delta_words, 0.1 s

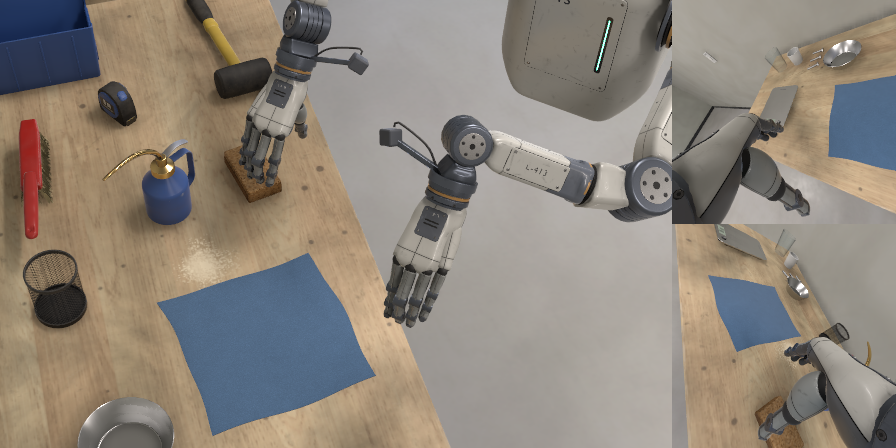R -67 1305 1220, 0 100 0, -47 0 -88, 96, tips 15 -12 123, 21 106 124, 4 106 125, -13 107 122, -28 104 102. L 121 1225 907, 0 100 0, 47 0 88, 96, tips 15 12 123, 21 -106 124, 4 -106 125, -13 -107 122, -28 -104 102. Camera 1436, 1 77 64, 100 -1 0

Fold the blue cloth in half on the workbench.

R down 21 L down 21
